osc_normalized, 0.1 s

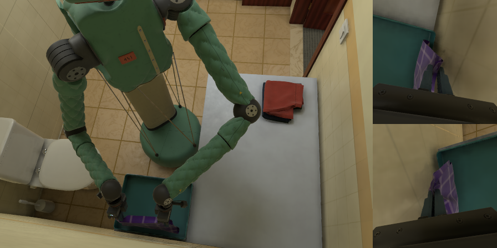R 585 -461 195, 38 -29 -88, -66 58 -48, 2. L 721 -288 188, 36 -31 -88, 67 -57 48, 12. Base. Camera 918 -125 1547, -38 12 -92, 53 84 -11

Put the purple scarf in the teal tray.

[0.005, -0.002, -0.029, -0.006, 0.002, 0.000, 0.92, 0.002, 0.002, -0.031, 0.000, -0.006, 0.000, 0.88, 0.000, 0.000, 0.000]
